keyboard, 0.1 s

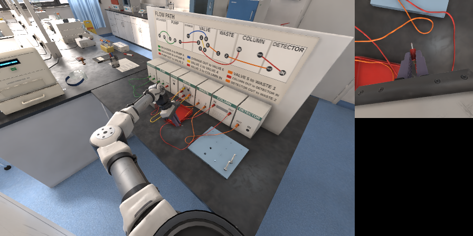R 3 588 566, 47 87 -18, -35 0 -94, 11. Base. Head 20 44. Camera 659, 0 69 72, 100 0 0

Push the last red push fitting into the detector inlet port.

> d3 r5 s1 q1 x11
